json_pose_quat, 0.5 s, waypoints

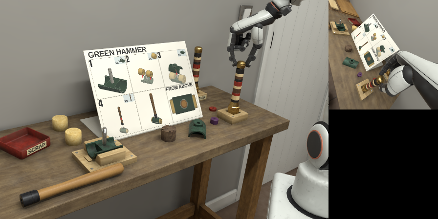R 371 -379 229, 0 0 -100, 100 3 0, 13, tips 12 41 177, 29 86 178, 9 63 99, -14 58 89, -30 57 80. Base. Camera 242 878 561, 28 -87 -41, -94 -34 7
{"arm": {"position": [0.371, -0.379, 0.229], "rotation": [0.001, 0.695, 0.719, -0.001], "gripper": 0.013, "thumb": [0.012, 0.041, 0.177], "index": [0.029, 0.086, 0.178], "middle": [0.009, 0.063, 0.099], "ring": [-0.014, 0.058, 0.089], "little": [-0.030, 0.057, 0.080]}, "base": [0.000, 0.000, 0.000]}

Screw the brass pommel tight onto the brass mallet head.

{"arm": {"position": [0.371, -0.379, 0.230], "rotation": [0.001, 0.696, 0.718, 0.000], "gripper": 0.020, "thumb": [0.020, 0.035, 0.177], "index": [0.022, 0.093, 0.178], "little": [-0.030, 0.058, 0.079]}, "base": [0.000, 0.000, 0.001]}
